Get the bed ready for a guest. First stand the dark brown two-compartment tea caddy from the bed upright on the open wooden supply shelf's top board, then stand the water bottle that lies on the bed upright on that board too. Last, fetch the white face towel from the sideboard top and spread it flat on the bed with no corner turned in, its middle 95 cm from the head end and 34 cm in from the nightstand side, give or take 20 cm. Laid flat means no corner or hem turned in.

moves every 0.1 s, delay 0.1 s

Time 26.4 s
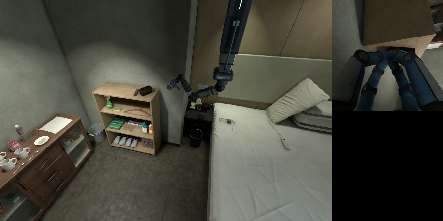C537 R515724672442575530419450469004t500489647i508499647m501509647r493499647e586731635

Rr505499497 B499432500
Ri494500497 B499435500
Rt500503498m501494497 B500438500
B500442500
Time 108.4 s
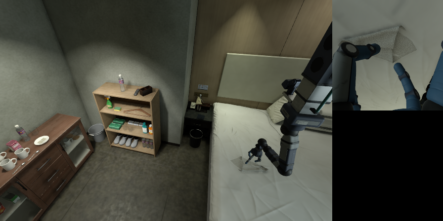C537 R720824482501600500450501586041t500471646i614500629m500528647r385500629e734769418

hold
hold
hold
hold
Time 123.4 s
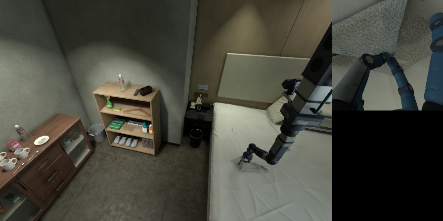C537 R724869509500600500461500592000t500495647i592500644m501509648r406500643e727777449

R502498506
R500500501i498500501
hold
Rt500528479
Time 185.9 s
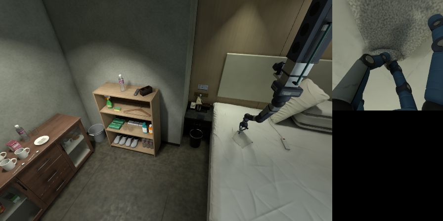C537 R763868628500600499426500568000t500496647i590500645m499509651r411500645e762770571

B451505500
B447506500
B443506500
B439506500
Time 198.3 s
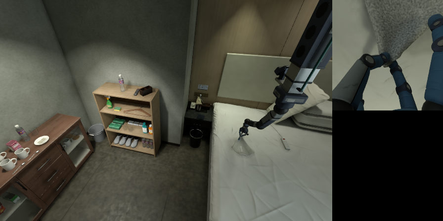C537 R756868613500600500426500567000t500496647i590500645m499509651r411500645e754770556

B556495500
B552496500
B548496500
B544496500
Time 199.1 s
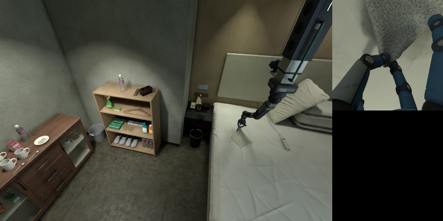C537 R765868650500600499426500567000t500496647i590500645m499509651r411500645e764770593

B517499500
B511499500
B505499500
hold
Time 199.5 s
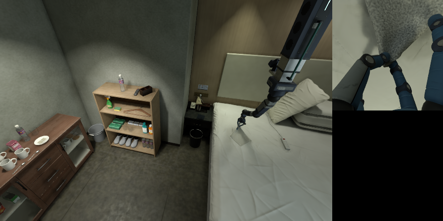C537 R767868655500600500426500567000t500496647i590500645m499509651r411500645e765770599

hold
hold
hold
hold
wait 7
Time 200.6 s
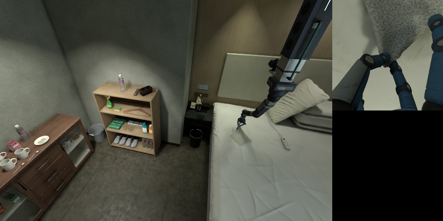C537 R767868655500600500426500567000t500496647i590500645m499509651r411500645e765770599

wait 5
R502501508503500500500
R503501518506501500500
R505500528510502500500
R507500534512502500500
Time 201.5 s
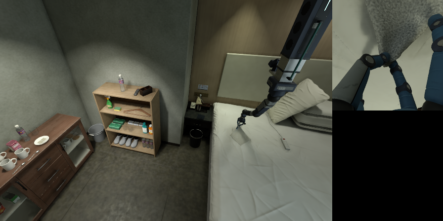C537 R768869662500600508427494568000t500496647i590500645m499509651r411500645e766769602

R509499535513502499500
R509496537514502499500
R510494536514502499500
R511493534514502499500
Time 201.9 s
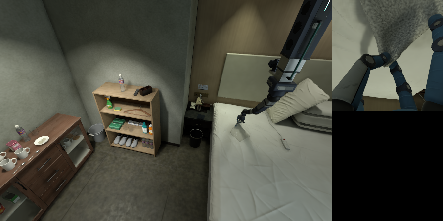C537 R772867679502596528429482568000t500496647i590500645m499509651r411500645e768765610

R508493528512502499500
R506494519508501500500
R503496510504501500500
R502499503
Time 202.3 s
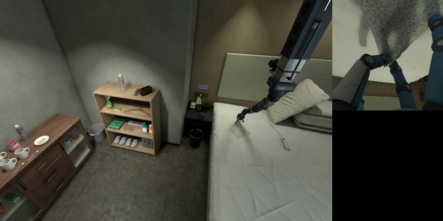C537 R775865688503592540430474567000t500496647i590500645m499509651r411500645e769762614

R499501499501500500500
hold
hold
hold
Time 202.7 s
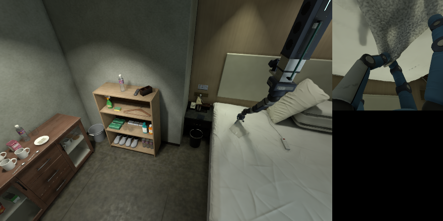C537 R775865688503591540430473566000t500496647i590500645m499509651r411500645e769762613

hold
R500500500e499505497
Re499511491
R500500500e499515488
Re499518487
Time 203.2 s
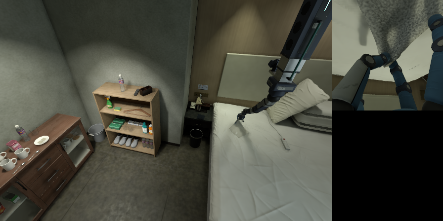C537 R775865688503592540430473566000t500496647i590500645m499509651r411500645e768766610

Re499520486
R500499500e499521486
Re499522487
Re499524488
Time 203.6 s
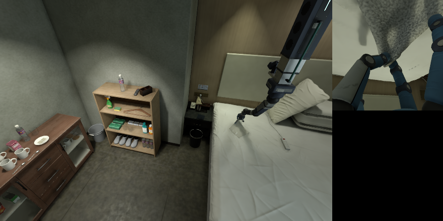C537 R775864688503591540430473566000t500496647i590500645m499509651r411500645e768775604

Re499525489
Re499525490
Re499524492
Re499523493
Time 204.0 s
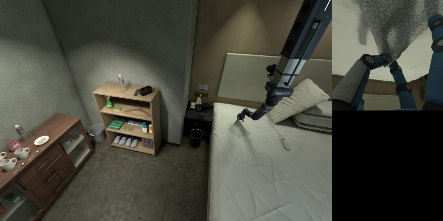C537 R775864688503591540430473566000t500496647i590500645m499509651r411500645e768786599

Re499522495
Re500522496
Re500522496
Re500521497
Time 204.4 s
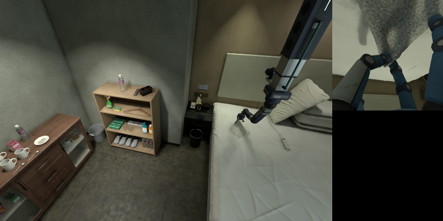C537 R775864688503591540430473566000t500496647i590500645m499509651r411500645e767796597

Re500520498
Re500520499
Re500520500
R500501500e500520500
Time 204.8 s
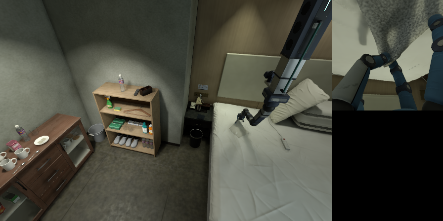C537 R775864688503591540430473566000t500496647i590500645m499509651r411500645e767805596

Re500520501
Re500519502
Re500515502
Re500510502
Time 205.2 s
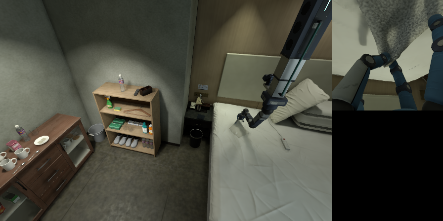C537 R775865688503591540430473566000t500496647i590500645m499509651r411500645e767813596

Re500507502
R500501500
hold
R500501500
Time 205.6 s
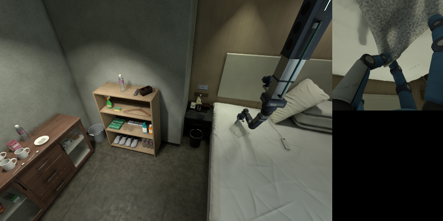C537 R775865688503591540430473566000t500496647i590500645m499509651r411500645e768815596

hold
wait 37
R500500501
R502502508499500500500
R503504517
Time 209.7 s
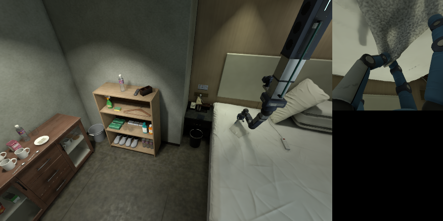C537 R775865688503592540430473566000t500496647i590500645m499509651r411500645e768814598

R505504527499501499500
R507505533498501499500
R508503537498501500500
R511501537
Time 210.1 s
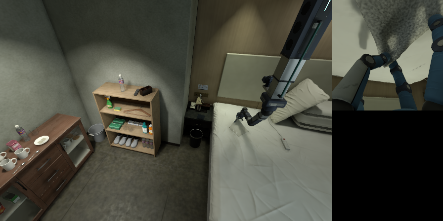C537 R778867701504593538431476568000t500496647i590500645m499509651r411500645e769806613

R511498535498501500500
R510495533497502500500
R508492527e506466535
R506493517499501501500e505474524
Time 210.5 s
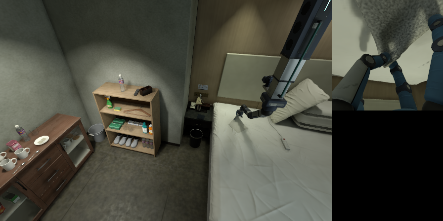C537 R782866716505594535432477570000t500496647i590500645m499509651r411500645e772791631

R504497506e503485513
Re501495504
hold
hold
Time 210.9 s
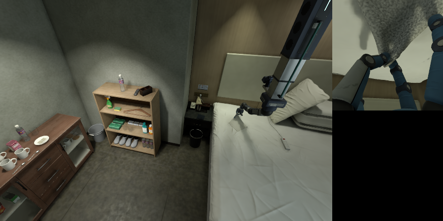C537 R784865719504594534433477571000t500496647i590500645m499509651r411500645e773787634

hold
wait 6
B499500500
B495501500
B488501500
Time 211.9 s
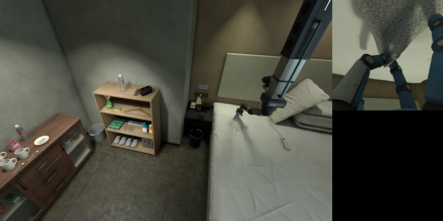C537 R784865719504594534433477571000t500496647i590500645m499509651r411500645e773787633

B481502500
B474502500
B468503500
B463504500
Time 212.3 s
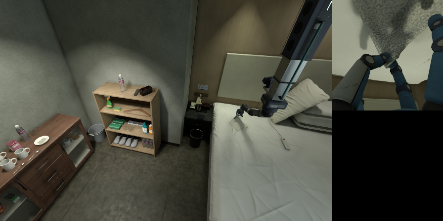C537 R781865710504594534433477571000t500496647i590500645m499509651r411500645e770787623

B458504500
B452505500
B447505500
B444506500
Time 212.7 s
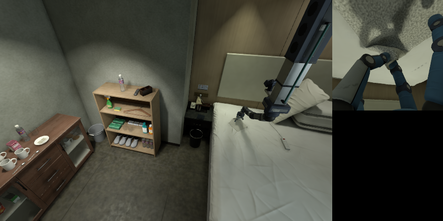C537 R776865691504594534433477571000t500496647i590500645m499509651r411500645e765787603

B440506500
B437506500
B434506500
B431507500
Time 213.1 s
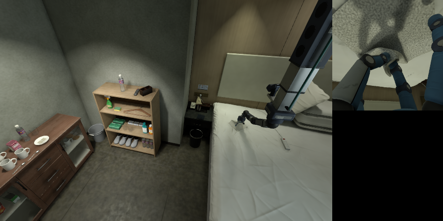C537 R769865664504594534433477571000t500496647i590500645m499509651r411500645e758787576

B429507500
B429507500
B429507500
B429507500
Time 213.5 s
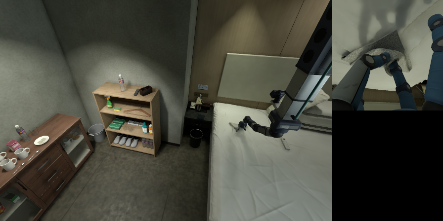C537 R761865634504594534433477571000t500496647i590500645m499509651r411500645e749787545

B429507500
B431507500
B433507500
B435507500
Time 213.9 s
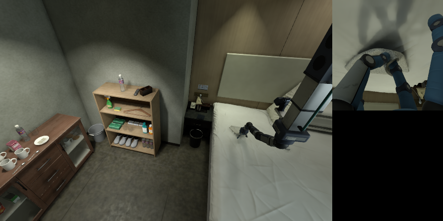C537 R753865604504594534433477571000t500496647i590500645m499509651r411500645e741787516

B438506500
B442506500
B446505500
B450505500
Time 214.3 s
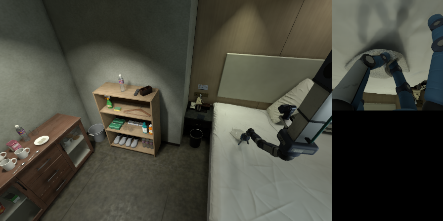C537 R746865578504594534433477571000t500496647i590500645m499509651r411500645e734787490

B455504500
B461504500
B466504500
B472503500
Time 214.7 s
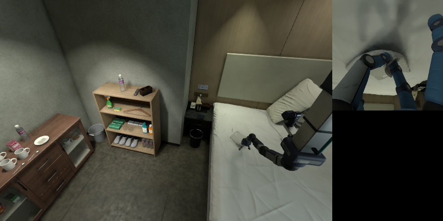C537 R741865559504594534433477571000t500496647i590500645m499509651r411500645e730787473

B478502500
B485501500
B491501500
hold
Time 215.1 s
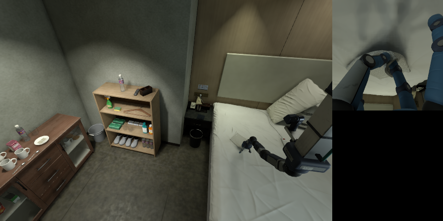C537 R738865551504594534433477571000t500496647i590500645m499509651r411500645e728787466

hold
hold
R500500500
hold
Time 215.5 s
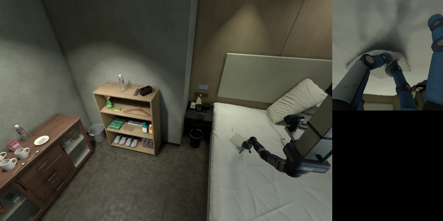C537 R738865551504594534433477571000t500496647i590500645m499509651r411500645e728787466

hold
hold
hold
hold
hold
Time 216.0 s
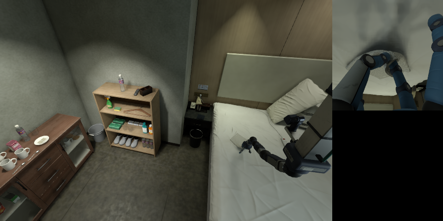C537 R738865551504594534433477571000t500496647i590500645m499509651r411500645e728787466

hold
hold
hold
R498506494499500500500
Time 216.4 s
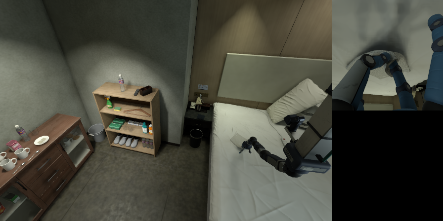C537 R738865551504594534433477571000t500496647i590500645m499509651r411500645e728787466

R497512488498500500500
R496514484498499500500
R497512486498499500500
R498508491
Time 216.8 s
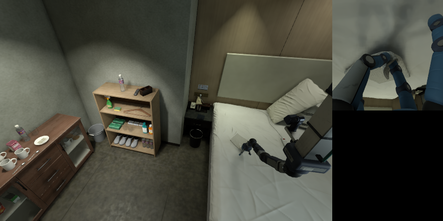C537 R737870545504595531432479571000t500496647i590500645m499509651r411500645e727792462

hold
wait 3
Rt500527479i501500500m501454462r499500500
Rt500515488i508500496m501468476r492500496
Rt500491498i514500492m501498492r484500491
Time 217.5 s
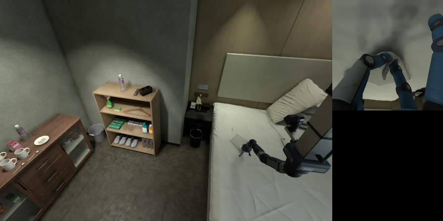C537 R737871544504595531432480571000t500496647i592500644m499509651r409500645e727793461

Rt500479500i518500489m501520498r483500490
Rt500479500i516500489m501521496r484500489
Rt500480501i511500491m500520499r488500491
Rt500492500i507500494m500508499
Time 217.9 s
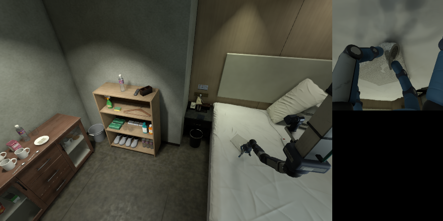C537 R737871544504595531432480571037t500474646i610500633m500526646r389500632e727793461

Rm500502501
Rt500501501
hold
R500498499
R499491498
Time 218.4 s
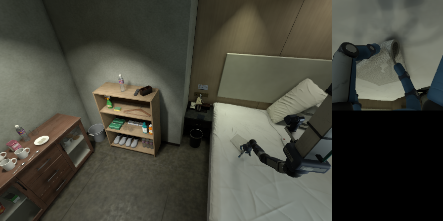C537 R737870544504595531432480571041t500472647i614500629m500529647r385500629e727793461

R497484493501500500500
R495477483
R493475473501499500500
R493484470499499500500
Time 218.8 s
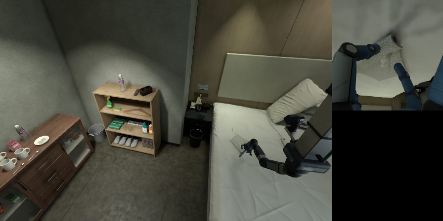C537 R735861538504594533432478570041t500472647i614500629m500529647r385500629e725803450

R493495470497499500500
R492500470496499500500
R491501463495499501500
R490501455494499501500
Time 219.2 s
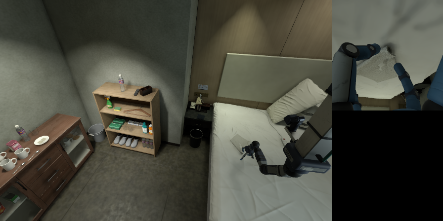C537 R731859523503596528431481570041t500472647i614500629m500529647r385500629e723810440

R488502451494499501500
R489504450494500501500
R490504450494501501500
R490505450494502501500
